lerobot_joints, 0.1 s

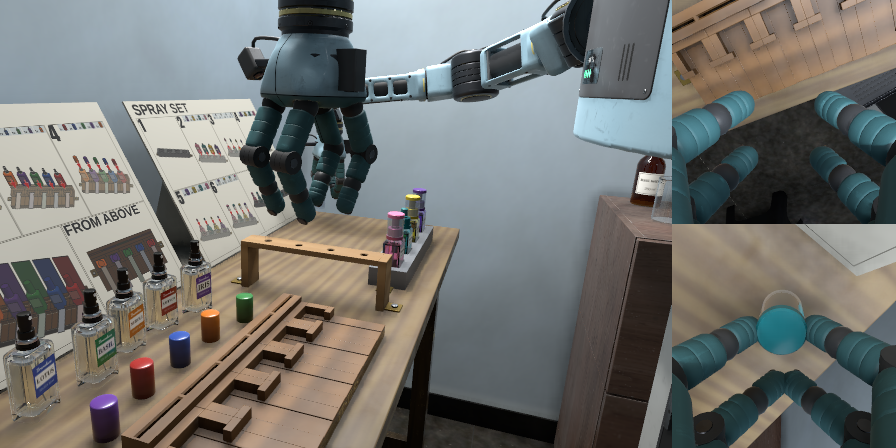R joints 56 63 -61 64 -103 82 -117, 504 -503 64, 0 0 -100, 43 -90 0, 21, tips 18 -19 130, 19 17 131, -19 6 130, -19 -5 130. L joints 85 56 -79 117 -90 97 -64, 421 195 206, 0 0 -100, -57 -82 0, 32, tips 19 24 131, 19 -24 131, -19 -24 131, -19 24 131. Torso joints 694. Base. Camera 349 613 301, 11 -96 -27, -99 -13 4
{"right_j1.pos": 56.4, "right_j2.pos": 62.7, "right_j3.pos": -60.8, "right_j4.pos": 64.4, "right_j5.pos": -102.7, "right_j6.pos": 82.2, "right_j7.pos": -116.6, "right_grip.pos": 18, "right_thumb_x.pos": 18.3, "right_thumb_y.pos": -19.4, "right_thumb_z.pos": 130.4, "right_index_x.pos": 18.6, "right_index_y.pos": 17.4, "right_index_z.pos": 130.8, "right_middle_x.pos": -18.6, "right_middle_y.pos": 5.5, "right_middle_z.pos": 130.3, "right_ring_x.pos": -18.6, "right_ring_y.pos": -5.2, "right_ring_z.pos": 130.4, "left_j1.pos": 84.7, "left_j2.pos": 55.7, "left_j3.pos": -79.3, "left_j4.pos": 117.1, "left_j5.pos": -89.9, "left_j6.pos": 96.8, "left_j7.pos": -63.8, "left_grip.pos": 29, "left_thumb_x.pos": 18.7, "left_thumb_y.pos": 24.4, "left_thumb_z.pos": 131.2, "left_index_x.pos": 18.6, "left_index_y.pos": -24.1, "left_index_z.pos": 130.9, "left_middle_x.pos": -18.6, "left_middle_y.pos": -23.8, "left_middle_z.pos": 130.9, "left_ring_x.pos": -18.6, "left_ring_y.pos": 24.1, "left_ring_z.pos": 131.0, "t1.pos": 693.7, "forward.pos": 0.0, "left.pos": 0.0, "turn_left.pos": 0.0}

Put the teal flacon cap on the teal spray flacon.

{"right_j1.pos": 55.5, "right_j2.pos": 69.5, "right_j3.pos": -60.1, "right_j4.pos": 79.9, "right_j5.pos": -100.7, "right_j6.pos": 85.0, "right_j7.pos": -115.0, "right_grip.pos": 5, "right_thumb_x.pos": 18.3, "right_thumb_y.pos": -7.9, "right_thumb_z.pos": 126.6, "right_index_x.pos": 18.6, "right_index_y.pos": 0.4, "right_index_z.pos": 124.3, "right_middle_x.pos": -18.6, "right_middle_y.pos": -9.3, "right_middle_z.pos": 122.4, "right_ring_x.pos": -18.6, "right_ring_y.pos": 9.7, "right_ring_z.pos": 122.4, "left_j1.pos": 84.7, "left_j2.pos": 55.8, "left_j3.pos": -79.3, "left_j4.pos": 117.3, "left_j5.pos": -89.9, "left_j6.pos": 96.8, "left_j7.pos": -63.8, "left_grip.pos": 29, "left_thumb_x.pos": 18.7, "left_thumb_y.pos": 24.3, "left_thumb_z.pos": 131.2, "left_index_x.pos": 18.6, "left_index_y.pos": -23.9, "left_index_z.pos": 130.9, "left_middle_x.pos": -18.6, "left_middle_y.pos": -23.4, "left_middle_z.pos": 131.4, "left_ring_x.pos": -18.6, "left_ring_y.pos": 23.6, "left_ring_z.pos": 131.2, "t1.pos": 693.7, "forward.pos": -0.1, "left.pos": 0.0, "turn_left.pos": 0.0}
